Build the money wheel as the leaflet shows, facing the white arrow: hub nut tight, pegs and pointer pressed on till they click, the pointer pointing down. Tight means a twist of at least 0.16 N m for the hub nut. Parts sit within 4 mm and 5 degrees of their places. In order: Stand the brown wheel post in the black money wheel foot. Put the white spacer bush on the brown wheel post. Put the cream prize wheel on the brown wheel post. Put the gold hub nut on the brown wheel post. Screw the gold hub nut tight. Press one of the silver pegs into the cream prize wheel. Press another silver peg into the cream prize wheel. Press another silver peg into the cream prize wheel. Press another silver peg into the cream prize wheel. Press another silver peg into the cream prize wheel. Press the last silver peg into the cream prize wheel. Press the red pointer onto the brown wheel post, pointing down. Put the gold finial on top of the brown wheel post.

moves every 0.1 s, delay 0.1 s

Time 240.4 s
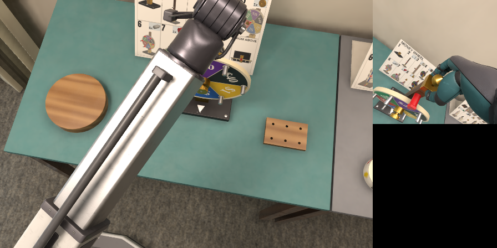C570 R513667372500600506516494598034t516519622i524568623m506568623r492528564l483531556e498628323

R500505500
R500505500
R500505501
R500505501
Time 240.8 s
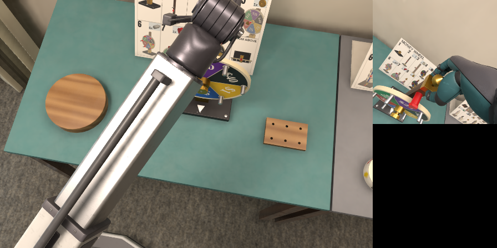C570 R513670372501600506516494598034t515519622i524568623m506569623r492528564l483531556e497630323

R500505501
R499506501
R499506501
R500505501
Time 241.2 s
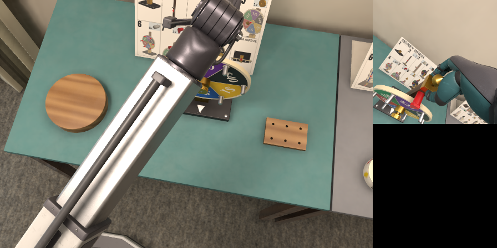C570 R513672372501600506516494598034t515519622i524568623m506568623r492528564l483531556e497633323

R500504501
R500504501
hold
hold
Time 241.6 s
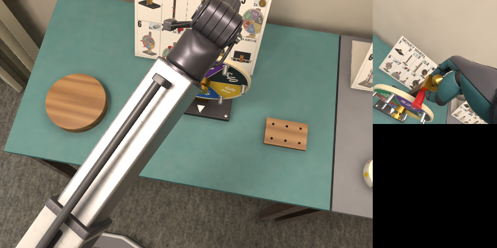C570 R513674372501600506516494599034t515519622i524568623m506568623r492528564l483531556e497635323

Rt501514497i498493499m500494498
Rt500506499i499497499m500497499
Rt500499500i501500500m500501500r500500501
R500497500i501501500r500500501
R500489499m500501500r500500499
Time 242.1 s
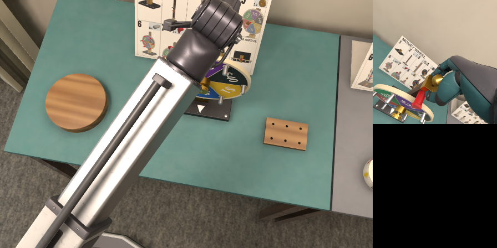C570 R513674372501600506516494598036t515518622i524569623m506569623r492528564l483531556e497635323

R500479498t500500499i500501500m500501500r500500499
R500468498t500498500i500502500m500502500
R499461497501500499500t500495500i499508500m500508500r499501505l500501504
R492462488502500499500t500493500i499511500m500511500r499501506l500500505
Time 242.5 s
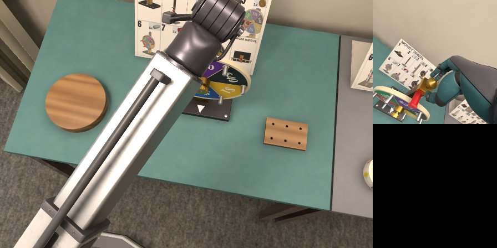C570 R513665371501600507516493598039t515517622i525571623m506571623r492528564l483531556e497627323

R484468478503500498500i499510500m500510500l500500509
R478475472504500497500t500498500r500502507l500499507
R476479470504500497500t500501500r500502507l500501507
R475482471504500497500r500501503
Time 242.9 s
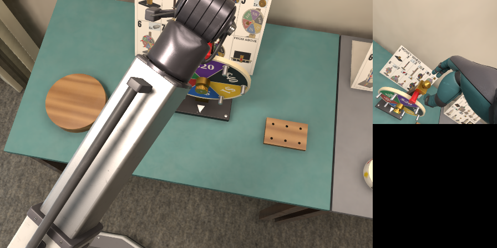C570 R507651363504599511516488598057t515511622i524582623m506582623r492530572l483530564e490616313

R476484474503500497500r500501503l500502504
R481488479502500498500
R487492485502500499500l500501502
R494497493501500499500
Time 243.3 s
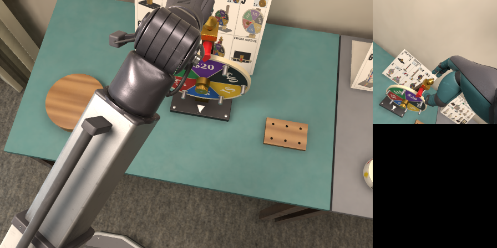C570 R497643351509598517515482597056t515512622i524583623m506583623r492532578l482532569e479612299

Rl500500501
hold
hold
R501500500503498500500t500502500m500498500
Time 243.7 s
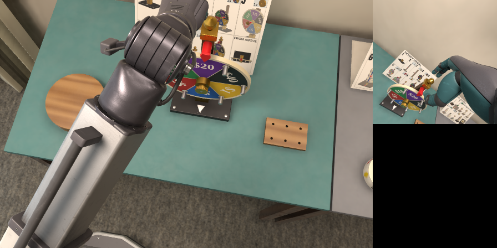C570 R496643349510598518515481597056t515512622i524583623m506583623r492532578l482532570e477612297

R502500499508496499500t500505500i500497500m500495500
R505504497512494497500t500508500i500493500m500491500
R508509496514493496500t500510500i500490500m500490500
R513516495516492496500i500490500m500489500
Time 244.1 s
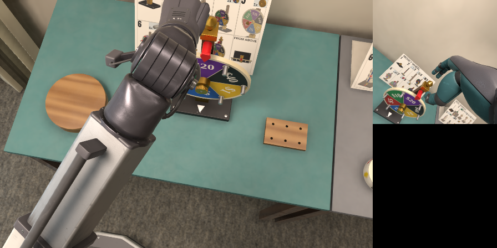C570 R497643348510595529509470595047t515517622i524580623m506578623r492532578l482532570e479617292

R516523493517493497500t500505500m500495500
R517529492517494497500t500503500i500494500m500496500
R516531492517494496500
R517533493517495496500m500499500
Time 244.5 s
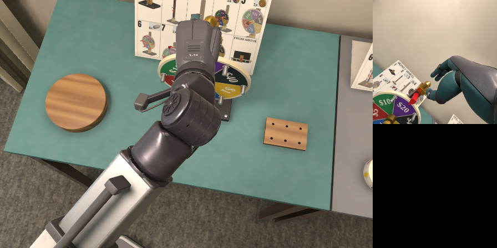C570 R503652346511584553497447585029t516524622i524569623m506568623r492532578l482532570e486635281

R517534494517496496500t500505499i500497499m500497499r500499499
R516537493518497496500t499501500i500500499m501500500
R514540493518498496500t499502500i500501500
R513540494517498497500m500501500
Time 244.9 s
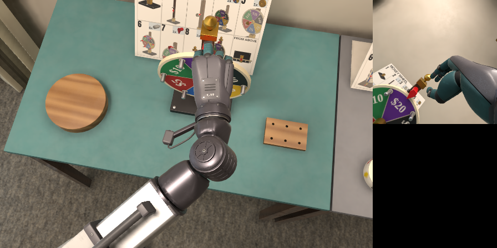C570 R511666343511566575488426567023t515528622i524565622m506566623r492531578l482532570e492660273

R513539495518498497500
R512538496518499496500
R510537497517500496500
R508534499517500496500
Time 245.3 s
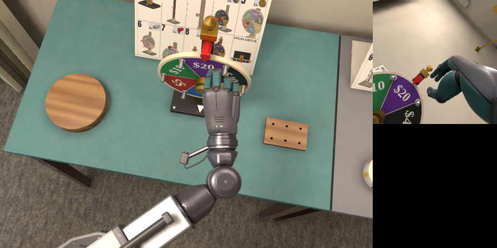C570 R516683341512542590482412543024t515528622i524567623m506567623r492531578l482532570e498687270

R506531502517501496500
R505525507517502496500
R505520510516502496500
R504514510513502497500
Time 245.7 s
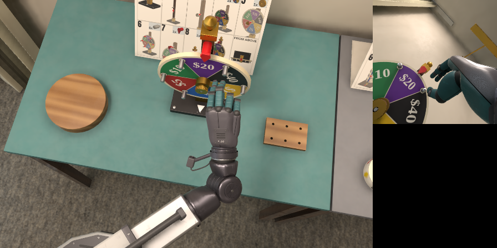C570 R520695342516515598478404519024t515528622i524567623m506567623r492531578l482532570e501710273

R502510509509501498500
R501505506505501499500
hold
hold
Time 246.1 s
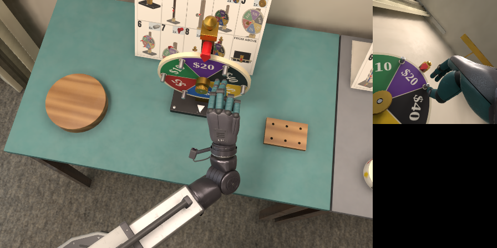C570 R521699345518500598475403504024t515528622i524567623m506567623r492531578l482532570e502720279

hold
hold
R501500507501499499500
R503500514502499499500
R503500516502499499500
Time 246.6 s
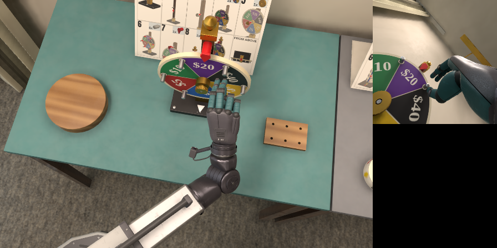C570 R521699346518499598474403504024t515528622i524567623m506567623r492531578l482532570e503720280

R502499515t500502500i500498500m500499500
R502499512t500505500i500495500m500496500
R502500510i500495500m500496500
R501500506t500505500i500495499m500496500
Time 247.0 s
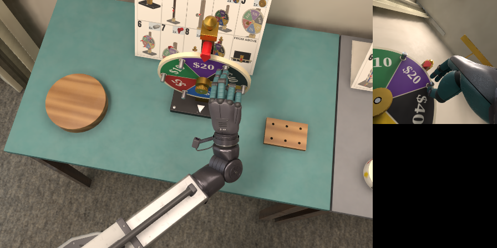C570 R522699352517497599473404502020t515530622i524565623m506565623r492531578l482532570e505721286

Rt500504500i500495499m500496500
Rt500504500m500496500
Rt500504500i500499500m500496500
Rt500504500m500496500
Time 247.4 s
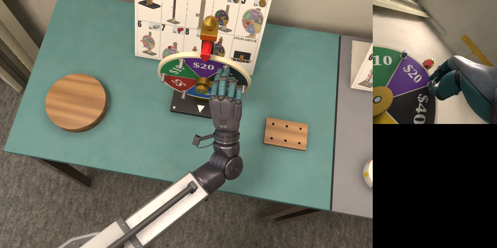C570 R523699353517497599473404502009t515535622i524559622m506560623r492531578l482532570e506721288

Rt500499500i500499500m500495500
Rt500499500i500496499m500501500
Ri500495499m500501500
Ri500496499
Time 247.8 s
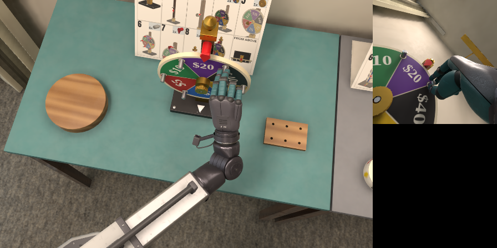C570 R523699353517497599473404502007t515535623i524558622m506557623r492531578l482532570e506721288

Rt500505498i499500500m500497499
Rt501510497i499499500m500494498r500500497l501500498
Rt501511496i499498499r500499496l502499496
Rt501511496i499496499m500494498r500499496
Rr500499496l502499496
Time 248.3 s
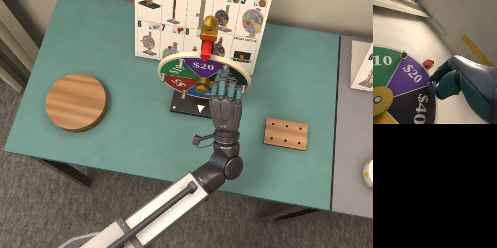C570 R523699353517497599473404502005t515537622i523556621m506558623r492531576l482532568e506721288

R500500501t501509497r500499496l501499496
R502501501501500502500t500507498i500497500m499495498r500499496l501499496
R504502500501500504500t500506498i500499500m499496498r500499496l501500497
R503501500500500503500t500505498m500497498r500499496
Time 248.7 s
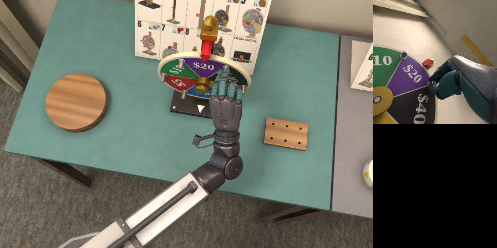C570 R523699353517496598475403501004t515537622i523555621m506557623r492529572l484530563e506721288

Rt500504499m500498499r500500498l500501500
Rt500501500m500499500r500500501l500500501
Rt500501500i500501500m500500501
Rt500500499m500501500
Rt500499499
Ri500501500m500502499
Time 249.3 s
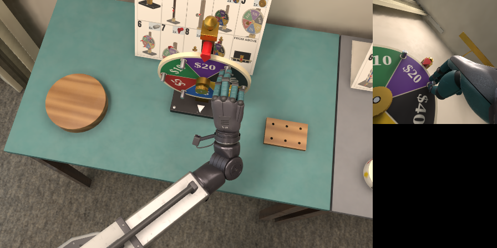C570 R524699353517497598477403501007t515536622i524557622m506559624r492529571l483530562e506721288

Rt500497500i500503501m500503500
Rt500495500i500507501m500505500r500501502l500500503
Rt500497500r499501503l499501505
Rr499501503l499501505
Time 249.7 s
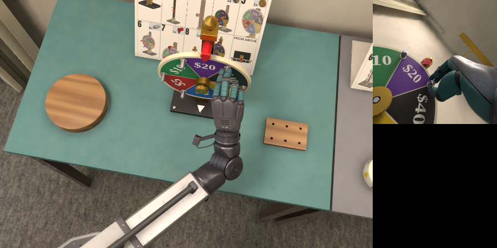C570 R524699353517497598477403501015t515532622i524561623m506563623r492529572l483530563e506721288

Rr499501503l499501505
Rr500501503l500502504
Rl500501502
Rr500501501l500501502
hold
R499501499t500499500i500502500m500501500
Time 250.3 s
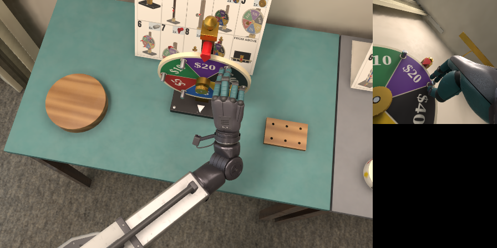C570 R524699353517497598477403501018t515531622i524564623m506564623r491531578l482532569e506721288

R497501488t500497500i500503500m500503500
R495499476i500503500
R493495464i500502500
R491492458
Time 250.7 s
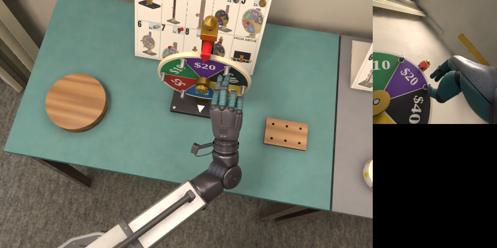C570 R522699345517497598477403501023t515529622i524566623m506567623r491532578l482532570e504721282

R492492464
R495495476
R498498489
hold
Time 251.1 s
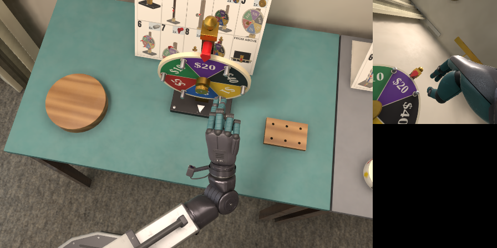C570 R520696331517497598477403501024t515528622i524567623m506567623r491532578l482532570e500718268

hold
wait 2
R499500498500500504500t500497501i500503500m500502500
R499499495499499509500t500494500i501508500m500506500
R499497494498499513500t500492500i500509500m500508500
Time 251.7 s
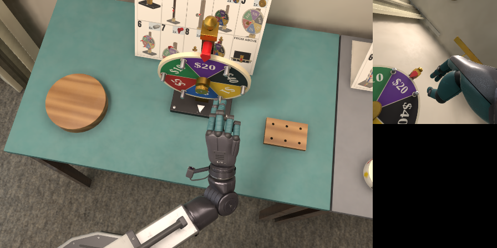C570 R520696330517497599480402501025t515528622i524568624m506567623r491532578l482532570e499718267

R499496495497499516500i500505500
R498496496497499517500
R498496498497499517500
R498495501498500517500
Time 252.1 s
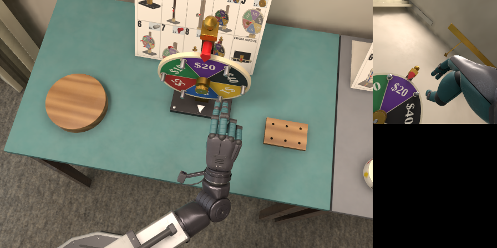C570 R519695328515505599502400505040t515520622i524575624m506575623r491532578l482532570e494715263

R498494504498500517500i500500499
R499493506497500517500
R500492507497500517500
R499492507498500518500
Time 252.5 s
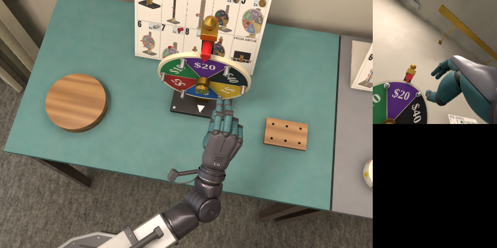C570 R518693328511513599528405509040t515520622i524575623m506575623r491532578l482532570e487709262

R499493507498500518500
R499493508498500517500
R499494509499501517500
R498494509500501517500
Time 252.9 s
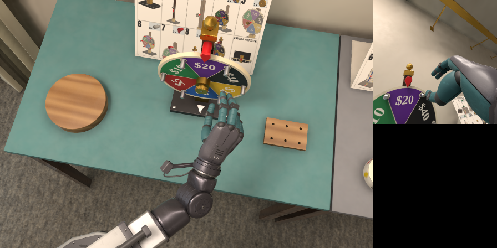C570 R518689331506518598553416512041t515520622i524575623m506575623r491532578l482532570e483702264

R497493509500501517500
R497494509500502517500
R496496510500503517500
R495496510501503517500
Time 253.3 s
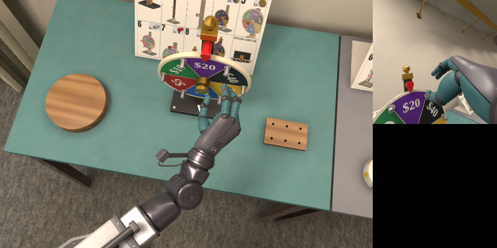C570 R516687335503520598574434511041t515520622i524575623m506575623r491532578l482532570e478696267

R495497510502503517500
R494498511503504516500
R493498511503504516500
R492500511503504516500
